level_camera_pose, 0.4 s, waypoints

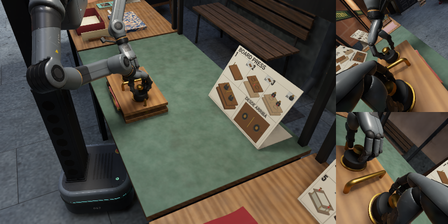R -144 782 1089, 0 100 1, 68 -1 73, 45, tips 17 17 123, 27 80 124, 6 75 124, -15 74 121. L -216 782 1258, 1 100 -1, -57 1 82, 46, tips 17 -13 124, 26 -76 125, 6 -74 125, -15 -75 121. Base. Camera 899, 0 65 76, 100 1 0
R464696522500600501568499573045t500500500i500500500m500500500r500500500 L446695564501600499443501582046t500500500i500500500m500500500r500500500 B500500500

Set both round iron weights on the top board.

R464695522500600501568499573059t500493501i500503501m500513500r499509500 L446696564501600500443501582062t500503500i501488500m500485500r499491500
